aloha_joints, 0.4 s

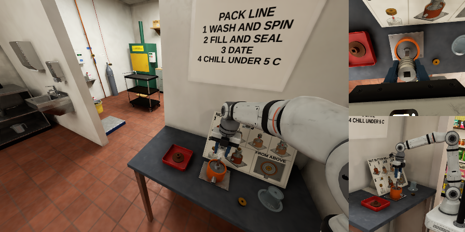R joints -24 6 108 0 66 24, 453 176 178, 0 0 -100, 0 -100 0, 36. Torso joints 433. Base. Camera 4 192 609, 76 40 -51, 47 -89 0
[-0.422, 0.099, 1.891, -0.001, 1.151, 0.419, 0.33, 0.433, 0.000, 0.000, 0.000]

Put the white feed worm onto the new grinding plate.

[-0.422, 0.107, 1.909, -0.001, 1.125, 0.419, 0.27, 0.433, 0.000, 0.000, 0.000]
